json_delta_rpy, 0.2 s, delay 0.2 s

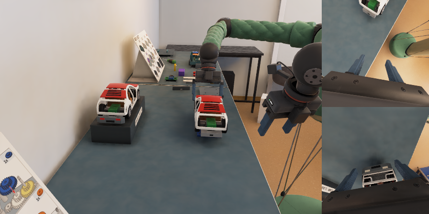R 579 171 918, -9 41 -91, -98 -22 0, 106. L 337 632 1025, 22 -38 -90, -87 -50 0, 60. Camera 418 1312 1336, 29 -88 -38, -95 -32 1

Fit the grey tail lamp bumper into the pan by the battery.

{"right": {"position": {"x": 4.1, "y": -17.6, "z": 12.2}}, "left": {"position": {"x": 15.1, "y": -17.2, "z": 2.1}, "rotation": {"roll": 1.7, "pitch": 0.6, "yaw": -0.5}}}
